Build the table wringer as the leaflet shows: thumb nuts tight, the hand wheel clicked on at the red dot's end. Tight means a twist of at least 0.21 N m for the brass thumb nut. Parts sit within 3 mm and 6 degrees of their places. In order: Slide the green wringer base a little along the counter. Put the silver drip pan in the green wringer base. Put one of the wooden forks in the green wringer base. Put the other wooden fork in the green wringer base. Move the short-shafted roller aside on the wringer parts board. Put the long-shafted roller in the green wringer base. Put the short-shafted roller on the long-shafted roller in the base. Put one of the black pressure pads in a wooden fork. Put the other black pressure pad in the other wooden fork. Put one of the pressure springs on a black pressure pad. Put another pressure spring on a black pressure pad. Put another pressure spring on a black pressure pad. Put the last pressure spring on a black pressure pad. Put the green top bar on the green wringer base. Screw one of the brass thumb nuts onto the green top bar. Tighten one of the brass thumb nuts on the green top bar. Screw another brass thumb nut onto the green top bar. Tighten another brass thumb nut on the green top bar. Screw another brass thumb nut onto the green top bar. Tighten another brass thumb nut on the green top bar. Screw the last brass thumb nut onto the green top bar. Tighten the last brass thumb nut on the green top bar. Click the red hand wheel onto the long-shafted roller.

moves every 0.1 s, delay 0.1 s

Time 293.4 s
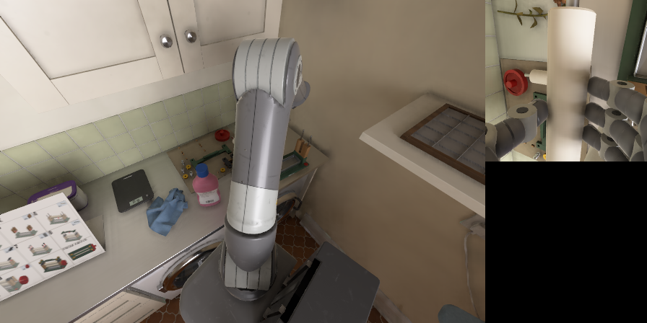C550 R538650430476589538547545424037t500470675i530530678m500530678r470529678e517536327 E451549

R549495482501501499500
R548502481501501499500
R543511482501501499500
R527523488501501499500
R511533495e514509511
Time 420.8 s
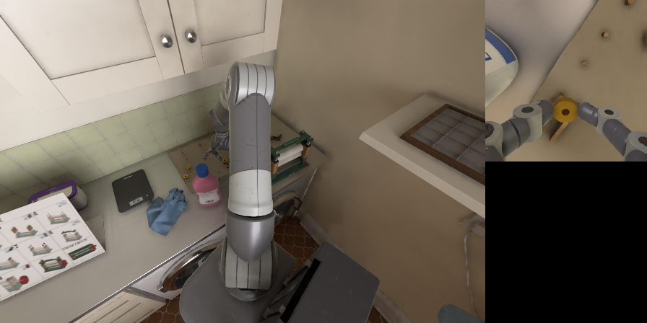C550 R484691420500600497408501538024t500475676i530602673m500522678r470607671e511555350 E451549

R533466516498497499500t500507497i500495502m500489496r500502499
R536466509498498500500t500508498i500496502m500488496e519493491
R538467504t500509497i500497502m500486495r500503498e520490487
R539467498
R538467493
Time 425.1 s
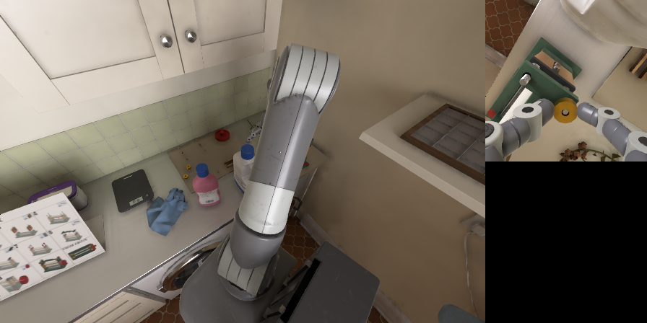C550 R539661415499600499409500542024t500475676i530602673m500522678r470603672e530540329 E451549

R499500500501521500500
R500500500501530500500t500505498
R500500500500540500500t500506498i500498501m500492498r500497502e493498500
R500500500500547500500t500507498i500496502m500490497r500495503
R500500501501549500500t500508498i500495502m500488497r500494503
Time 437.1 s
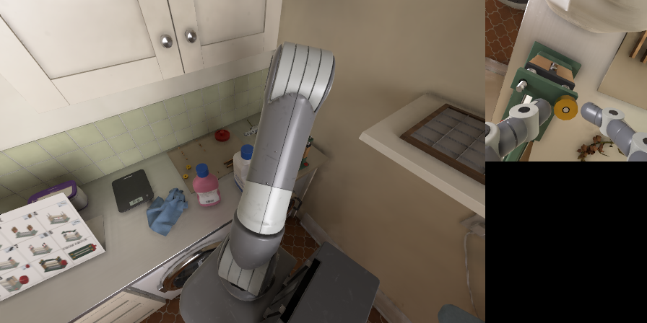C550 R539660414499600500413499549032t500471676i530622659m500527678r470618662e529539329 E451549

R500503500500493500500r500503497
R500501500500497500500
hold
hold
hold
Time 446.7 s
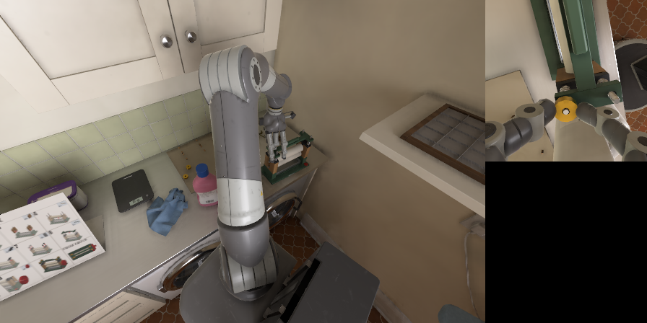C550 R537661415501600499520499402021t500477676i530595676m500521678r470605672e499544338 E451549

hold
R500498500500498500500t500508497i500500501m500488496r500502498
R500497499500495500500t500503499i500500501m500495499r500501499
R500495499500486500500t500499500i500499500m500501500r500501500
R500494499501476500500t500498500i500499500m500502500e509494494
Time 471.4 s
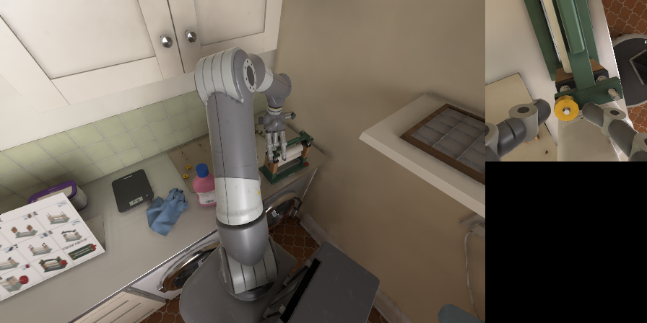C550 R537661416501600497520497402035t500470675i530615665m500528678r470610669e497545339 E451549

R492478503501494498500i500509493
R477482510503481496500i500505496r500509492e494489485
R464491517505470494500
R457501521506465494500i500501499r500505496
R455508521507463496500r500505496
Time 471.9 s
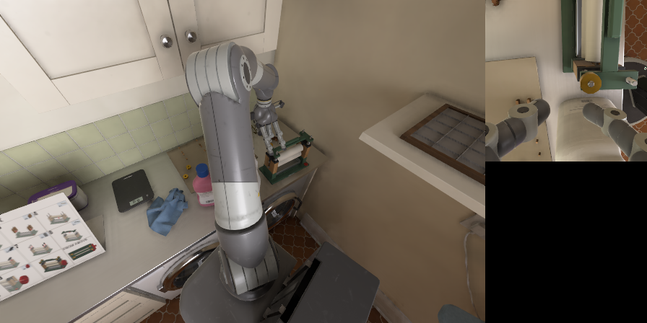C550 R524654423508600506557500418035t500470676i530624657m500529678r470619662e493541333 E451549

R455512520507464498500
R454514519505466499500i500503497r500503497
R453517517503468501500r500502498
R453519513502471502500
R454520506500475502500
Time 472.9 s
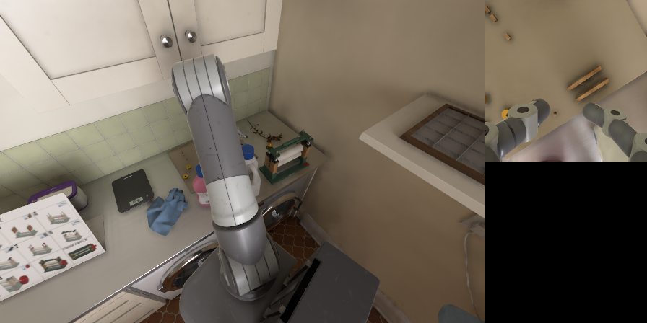C550 R471675428497599510600503499035t500470676i530622659m500529678r470625657e483549339 E451549

R458522478496494499500
R459523477496495498500
R461524476496497498500
R463525476496498498500
R468526477497498498500
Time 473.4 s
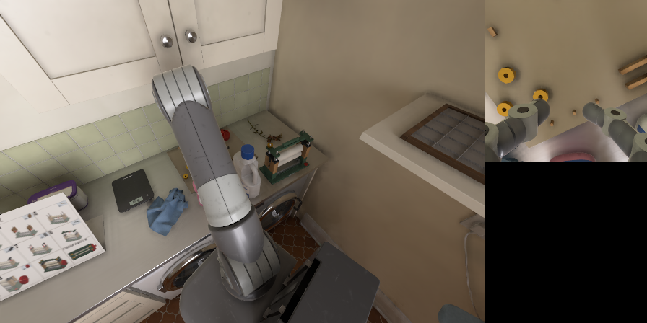C550 R449688415500600502600500508035t500470676i530622659m500529678r470625657e471555340 E451549

R475526483498499499500
R487523491
R496517497
R500508499
hold
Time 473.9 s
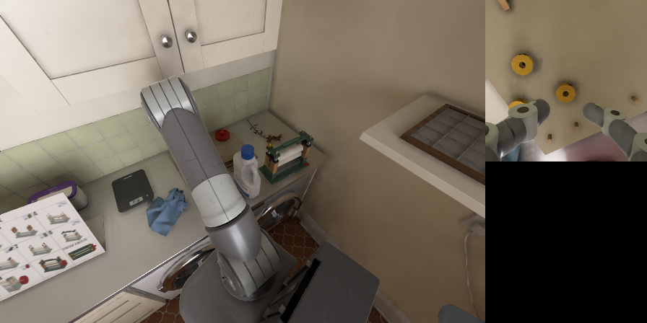C550 R442699410501600500600499509035t500470676i530622659m500529678r470625657e465560341 E451549

R500499500500499500500
hold
hold
hold
R500510500
R501520500
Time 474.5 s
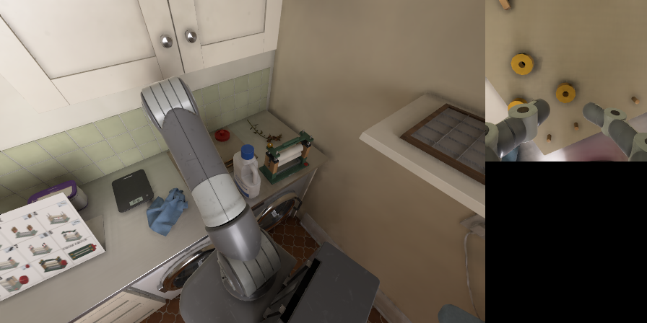C550 R442699410501600501600499509035t500470676i530622659m500529678r470625657e465561342 E451549

R501523501500501500500
R500519501
R500512500
R500506499
R500503500
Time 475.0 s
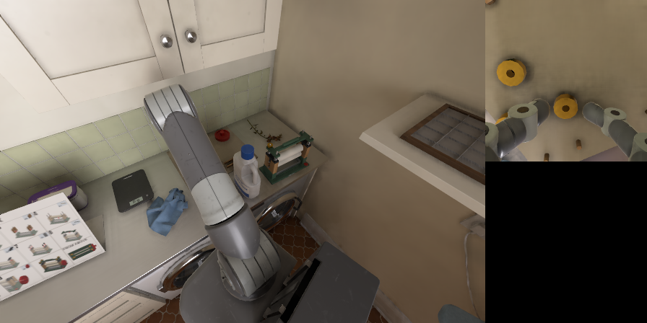C550 R442709410502600500600498509035t500470676i530622659m500529678r470625657e463566345 E451549

R500503500
hold
hold
Rt500503500i500503498m500496500
Rt500504500m500495500
Rm500495500
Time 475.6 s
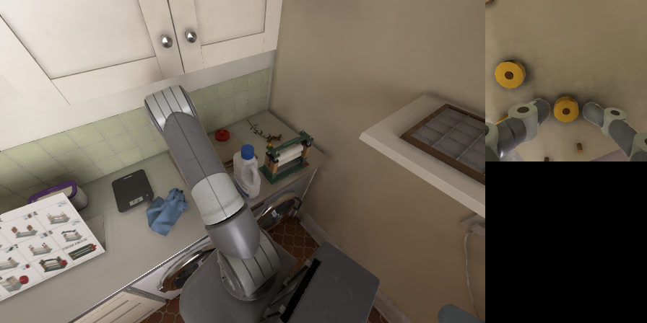C550 R442709410501600500600499509033t500471676i530623658m500527678r470625657e463566346 E451549

Rt500504500m500495500
Rt500504500m500495500
Rt500504500
Rt500505500m500497500
Rt500502500m500496499
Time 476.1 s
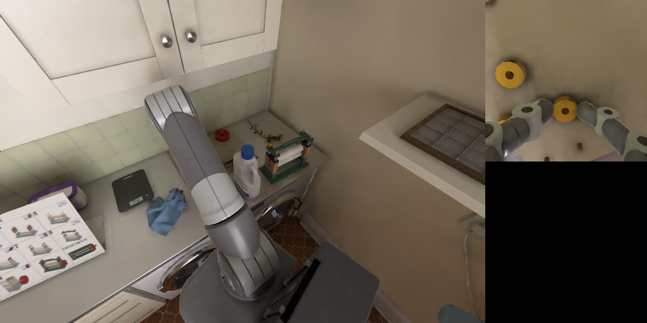C550 R442709410501600500600499509024t500474676i530625657m500521679r470625657e463566346 E451549

Rt500505498i500496504m500491496r500496504
Rt500508497i500493506m500485494r500493506
Rt500510496i500493506r500493506
R501498500i500492506r500492506
R501495500i500492506r500492506
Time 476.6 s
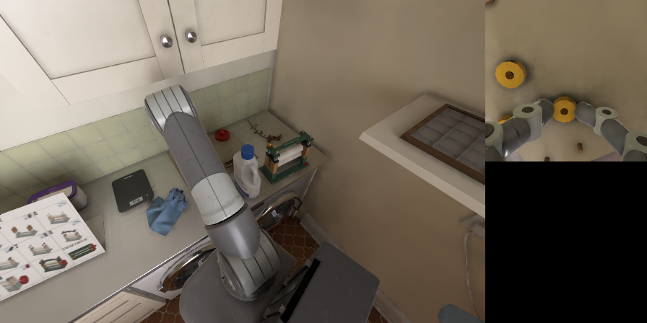C550 R443709410501600500600499509021t500475675i530617663m500519677r470617663e463566345 E451549

R499489500i500492506r500492506
R499484499i500492505m500486495r500492505
R499477499i500492505r500492505e507486493
R499475499i500492505r500493504
R500483500i500492504r500493504
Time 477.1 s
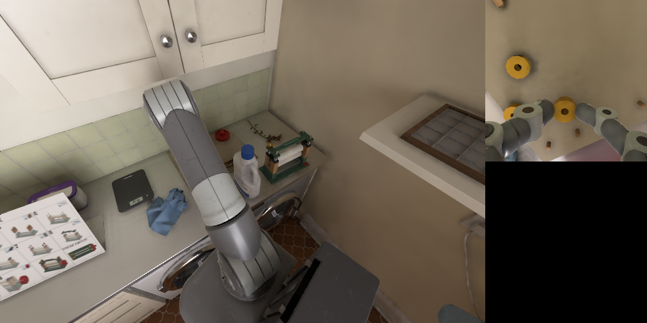C550 R442700410501600501600499509021t500475675i530605672m500519677r470605672e465560342 E451549

hold
Ri500496502r500495502
Ri500495502
R502498500500499500500r500497501
R509491501501494500500r500496502
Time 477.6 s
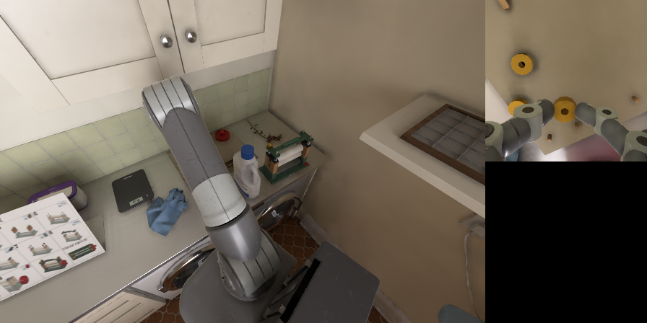C550 R443698410501600500600498509021t500475675i530596676m500519677r470598675e466559341 E451549

R517483503502488500500
R527473504502482500500
R534467504503478500500
R538464504503476501500
R539464504503474501500
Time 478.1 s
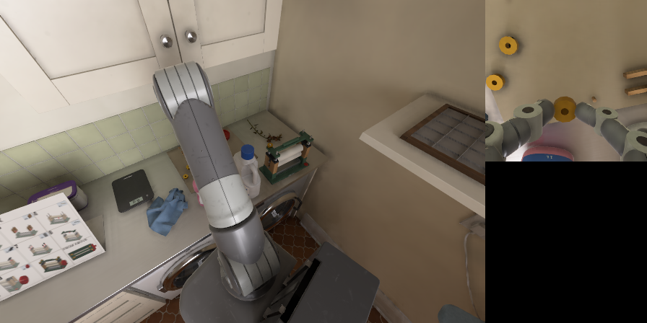C550 R458683412500600506590498543021t500475675i530595676m500519677r470594677e480547336 E451549

R540463505503474501500
R540463505502474501500
R540464505501473502500
R540465505501472502500
R541465505500472501500
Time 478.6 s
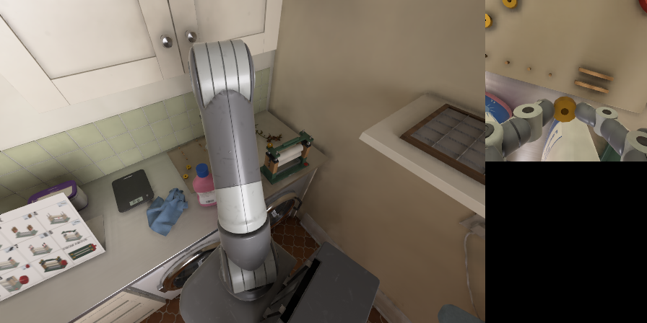C550 R480663414492599509556497583021t500475675i530595676m500519677r470594677e500536327 E451549

R542466505499471500500
R544469503499469500500
R547473501499468500500
R549479497498467498500
R550486493498467497500
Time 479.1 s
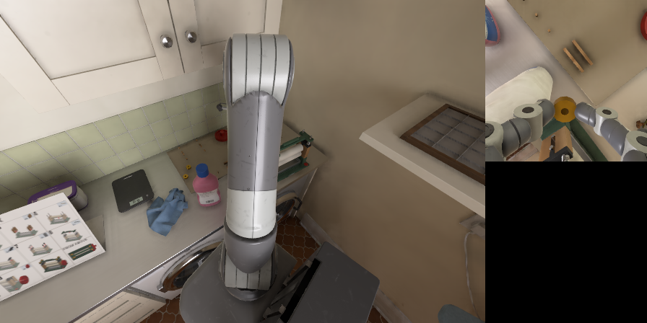C550 R506647415490599503499497600021t500475675i530595676m500519677r470594677e512534323 E451549

R550493490499467497500
R551498488500467496500
R550503485500468496500
R548507483501469496500e517499492
R544512482501472496500
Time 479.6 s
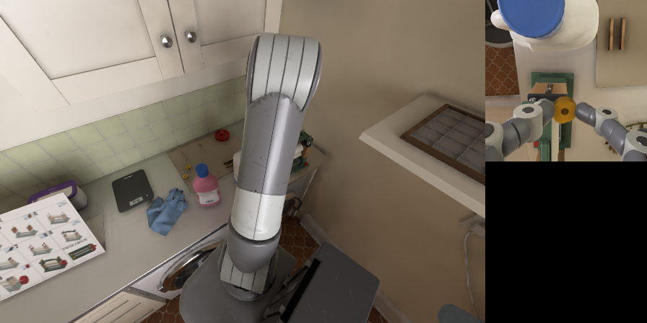C550 R534647408496600499441499580021t500475675i530595676m500519677r470594677e522533320 E451549

R538517483501476497500
R523520490501485498500
R510519496501494499500
R502511499500498499500
hold
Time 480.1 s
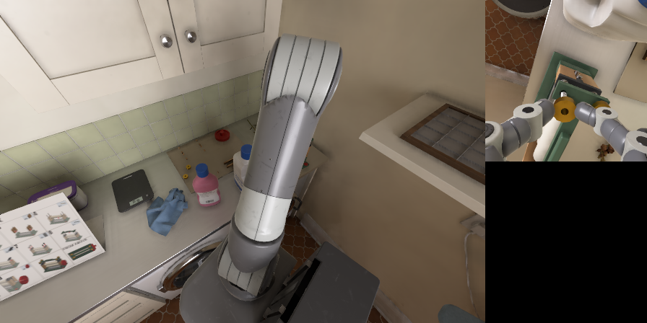C550 R546656403499600499422500563021t500475675i530595676m500519677r470594677e526534320 E451549

hold
hold
R500502499
R500503499499500499500
R500503499
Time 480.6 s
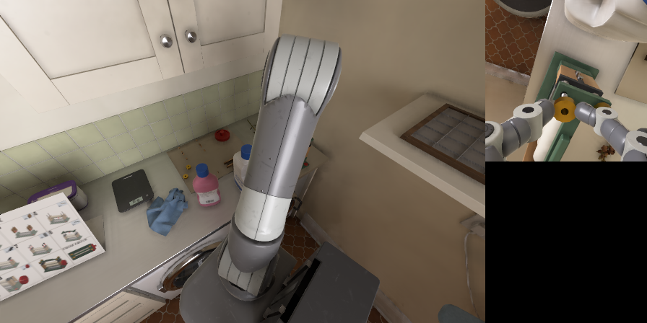C550 R546656403500600499422501563021t500475675i530595676m500519677r470594677e526534321 E451549

R499502500499500500500m500487496
R500502500
R500503500
R500503500
R499503499
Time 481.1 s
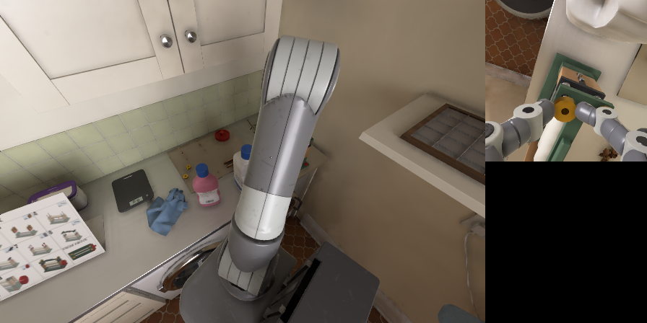C550 R546658403500600498422501563021t500476675i530595676m500520678r470594677e526535322 E451549

hold
R500500500
hold
hold
R501502500501500501500
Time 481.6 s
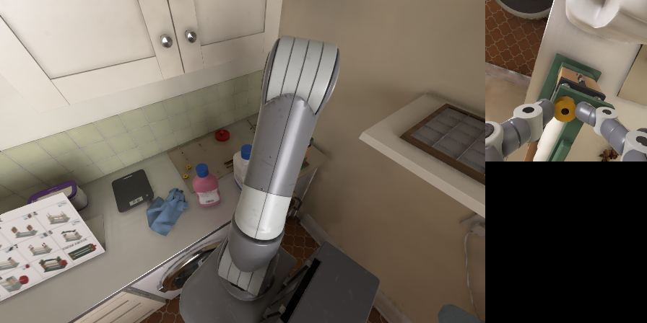C550 R546658403500600498422501563021t500476675i530595676m500520678r470594677e526535322 E451549

R501505500502500502500
R501505499
R500504499
hold
R500502500
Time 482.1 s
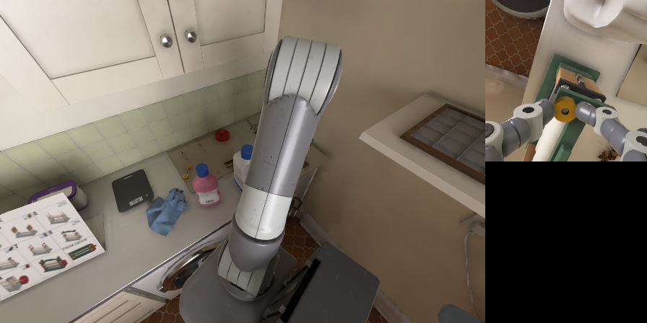C550 R546661403498600499422499563021t500476675i530595676m500520678r470594677e528535322 E451549

hold
hold
R500500500501506500500
R500500500501513499500
R500500500501521499500
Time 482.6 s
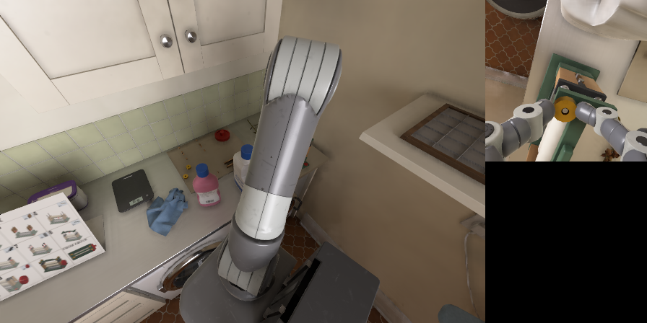C550 R546661403498600501429498570021t500476675i530595676m500520678r470594677e527535322 E451549

R500500500501530500500
R501501500503539501500
R501501499504545502500
R500501499504546501500
R500501500503545500500
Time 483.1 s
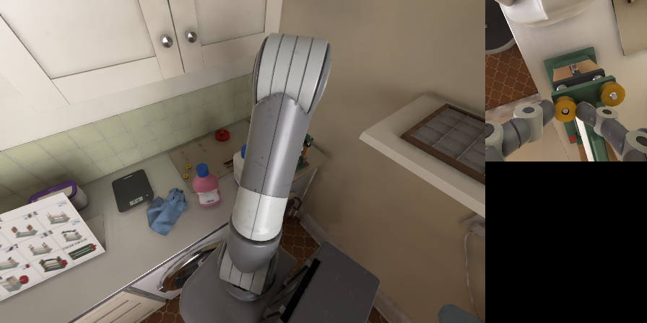C550 R546661402499600507496493600021t500476675i530595676m500520678r470594677e521533320 E451549

R500501500502544500500
R500501500501544500500
R500501500500544499500e490500504
R500501500500545499500
R500501500500546500500
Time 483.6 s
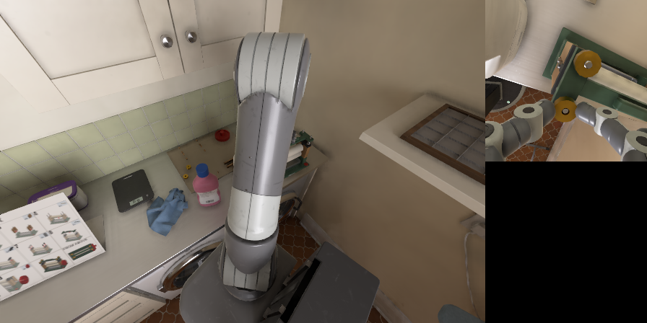C550 R545661402506600506573491568021t500476675i530595676m500520678r470594677e515533321 E451549

R500501500500547500500
R500501500500549500500m500485495
R501500500500551502500
R501500500500553504500
R501500500501553505500
